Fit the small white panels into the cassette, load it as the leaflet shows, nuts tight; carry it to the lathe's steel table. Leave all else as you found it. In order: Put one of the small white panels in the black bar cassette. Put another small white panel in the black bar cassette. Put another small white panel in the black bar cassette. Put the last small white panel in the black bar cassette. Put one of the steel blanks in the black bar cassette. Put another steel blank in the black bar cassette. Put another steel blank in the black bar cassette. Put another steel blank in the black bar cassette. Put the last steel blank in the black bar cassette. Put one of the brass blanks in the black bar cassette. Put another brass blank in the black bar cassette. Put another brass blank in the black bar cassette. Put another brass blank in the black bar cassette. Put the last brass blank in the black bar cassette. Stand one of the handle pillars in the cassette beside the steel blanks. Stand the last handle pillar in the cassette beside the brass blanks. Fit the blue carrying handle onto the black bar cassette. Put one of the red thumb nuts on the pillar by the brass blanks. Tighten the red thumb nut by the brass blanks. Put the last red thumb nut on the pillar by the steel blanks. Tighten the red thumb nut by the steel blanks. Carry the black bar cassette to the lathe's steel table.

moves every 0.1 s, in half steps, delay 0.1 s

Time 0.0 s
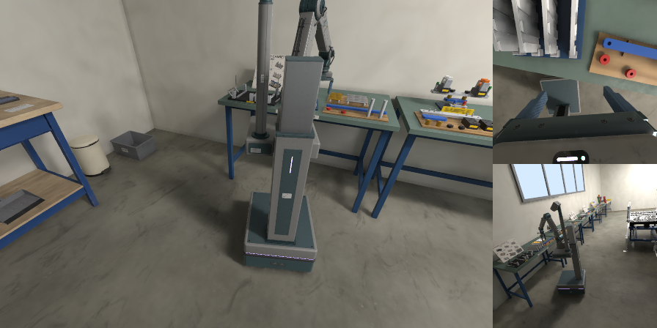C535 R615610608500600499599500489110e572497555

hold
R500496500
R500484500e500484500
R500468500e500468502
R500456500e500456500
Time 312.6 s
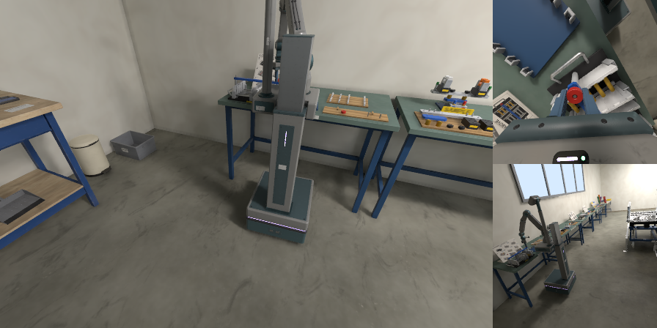C535 R556606672499600501417500444028e556473622

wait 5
R500496500
hold
hold
R500498500500450500515
R500498500500400500500
R500498500500378500500
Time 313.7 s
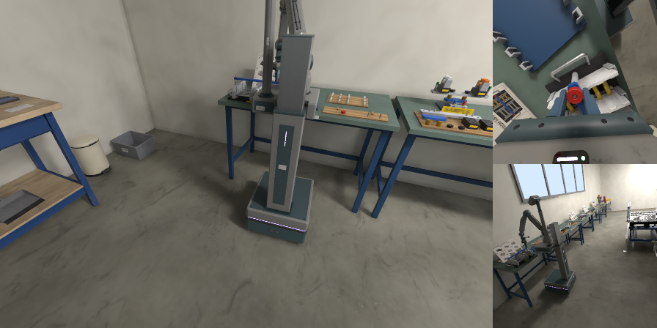C535 R555606671499600501433500426043e557473622

R500500500500378500500
R500500500500378500500
R500500500500378500500
R500500498500378500500
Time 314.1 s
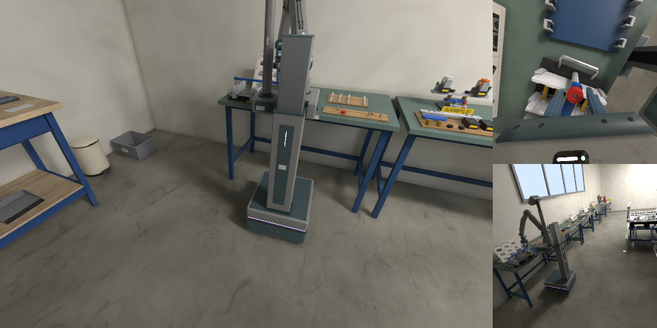C535 R555606670499600500516500401043e563472623

R500500498498378500500
R498500498498378500500
R498500500500378500500
R500500500500378500500
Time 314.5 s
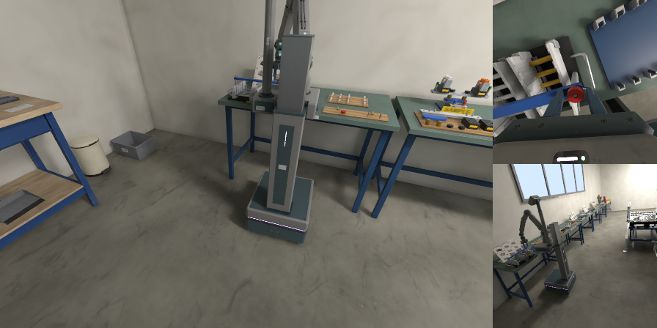C535 R555606669499600499587500450043e570473625

R500500500500378500500
R500500502500378500500e539506507
R500500500500378500500
R502500500500378500500
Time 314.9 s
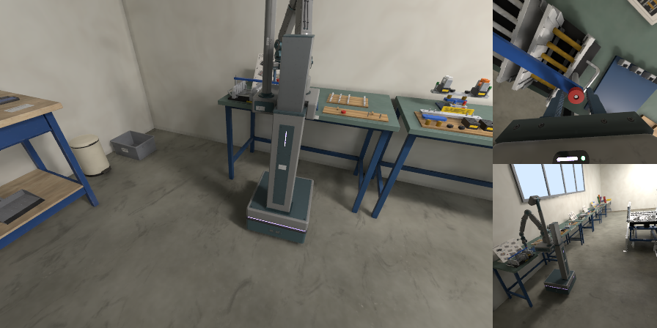C535 R556606669501600499593500537043e576473626

R502500500500378500500
R502500502500378500500
R502500500500378500500
R500500500500378500500
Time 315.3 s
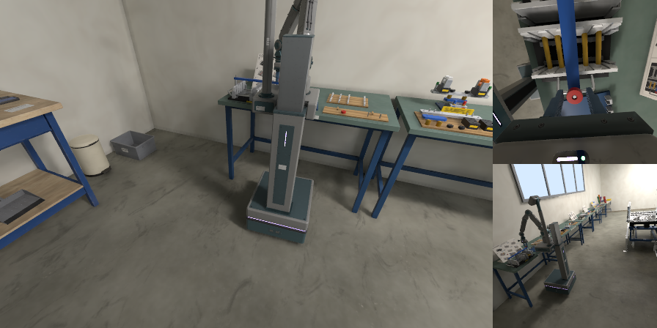C535 R558606670501600500529500596043e584475627

R500498500500378500500
R500498500500378500500e553518512
R500500500500378500500
R500500500500378500500
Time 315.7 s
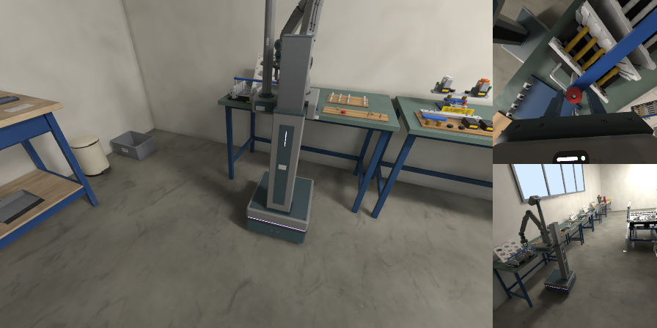C535 R558605671501600501444500583043e594478629

R500500500500386500500
R500500500500428500500
R500502500500472500500
hold
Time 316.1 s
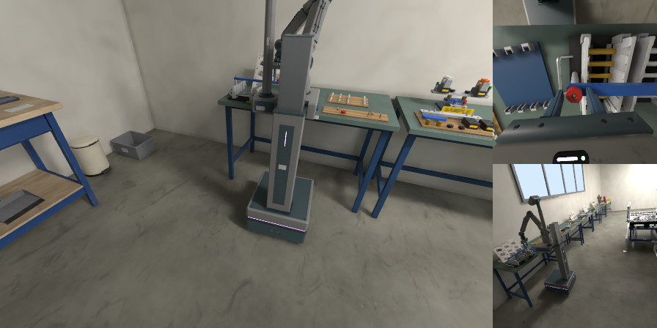C535 R557606672501600501405500531043e603483632

hold
hold
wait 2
R502502500
hold
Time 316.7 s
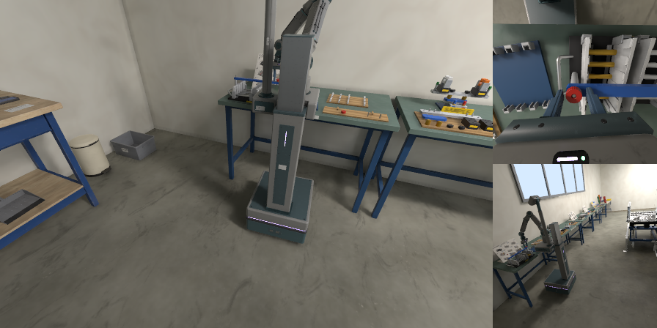C535 R557606672501600501405500530043e603483632

hold
hold
R500498498500550500460
R500498498500600500460
R500498498500620500460
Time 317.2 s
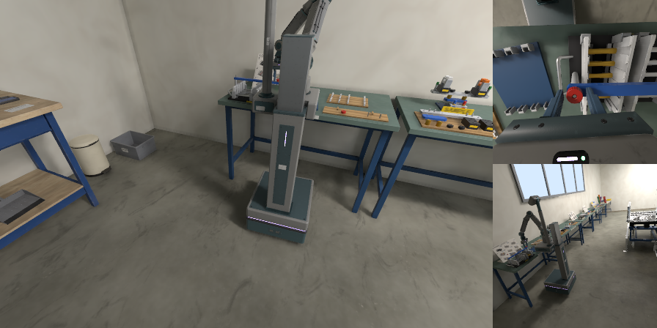C535 R557606672501600501410500543042e602482632

R500498498500622500490
R500498500500622500490
R500498500500622500490
R500498500500622500500
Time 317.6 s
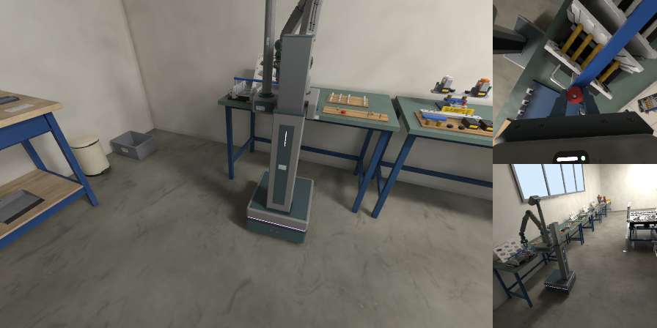C535 R558606671501600500476500597028e591477629

R500498500500624500500
R500500500500624500500
R500500500500622500500
R500500500500622500500
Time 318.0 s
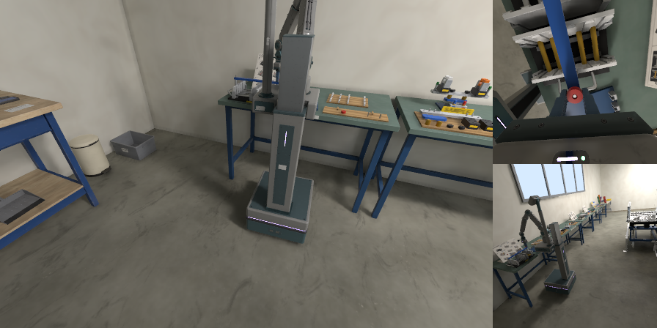C535 R558606669501600499561500579028e582474627

R500500500500622500500
R500500502500622500500
R500500502500622500500
R500500502500622500500
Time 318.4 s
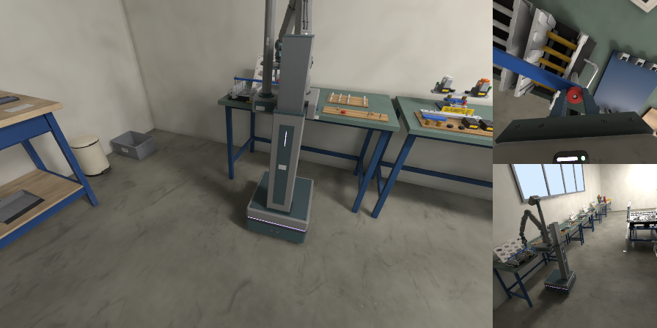C535 R557606669500600499600500502028e574473626

R500500502500622500500
R500500502500622500500e476498496
R500500502500622500500
R500500502500622500500
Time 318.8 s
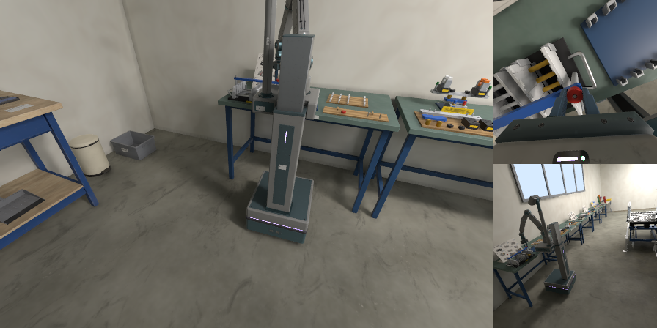C535 R555606669499600499564500423028e568473624

R502500502500622500500
R500500500500624500500
R500500500500624500500
R500500500500622500500
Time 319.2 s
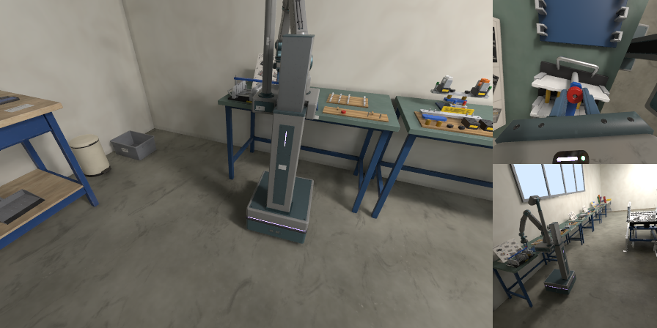C535 R555606671498600500480500402028e562473623

R500500498500614500500
R500500498500572500500
R500500498500526500500
R500500498500504500500
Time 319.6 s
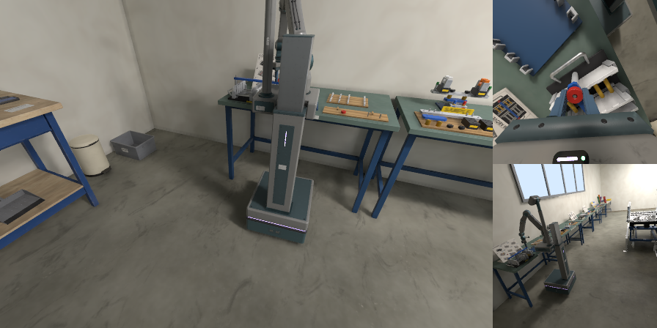C535 R556606672499600501418500442028e556473622

hold
hold
R500500498498450500515
R500500500498400500500
